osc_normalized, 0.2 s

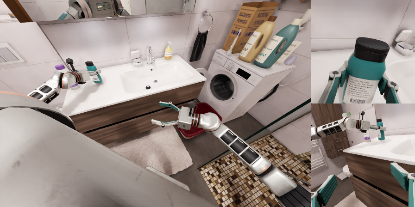R 436 160 909, -8 99 -12, 100 8 0, 116. L 565 724 947, 89 27 -35, 29 -96 0, 57. Head 24 49. Camera 122 32 1364, 60 27 -75, 41 -91 0

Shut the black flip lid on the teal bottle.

[-0.050, -0.031, -0.045, 0.002, 0.009, 0.012, -0.61, 0.019, 0.200, -0.053, 0.000, 0.000, 0.133, 0.34, 0.000, 0.000]
